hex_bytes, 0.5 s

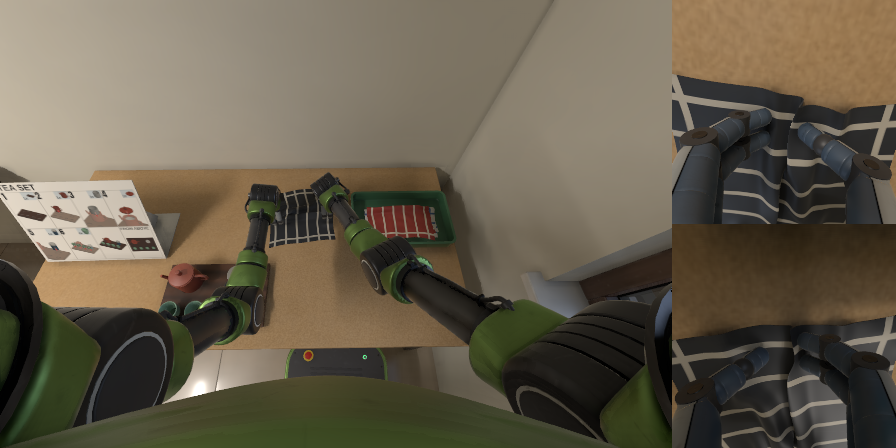R -36 877 545, 0 100 -4, 9 -4 -99, 27, tips 0 -23 145, 12 21 146, -12 21 146. L -223 877 518, 0 100 -3, -14 3 99, 24, tips 0 22 145, 12 -20 146, -12 -20 146. Base. Camera 1655, 0 88 48, 100 0 0

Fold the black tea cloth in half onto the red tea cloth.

7FF7FF80B800800800FFF80098675F8006C57888006CA79980080280C800800800FFF80069375680093C78380093578D800800800
